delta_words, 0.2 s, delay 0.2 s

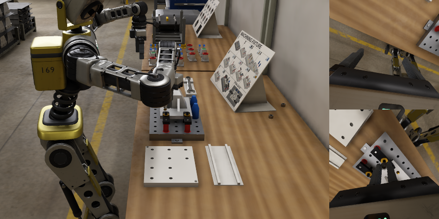R 16 567 1317, 0 100 0, -88 0 48, 16. L -111 508 1790, 0 100 0, 21 0 -98, 110. Base. Camera 690, 1 41 91, 100 -2 0

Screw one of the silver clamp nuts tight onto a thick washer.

R down 17 close 16 B500500500
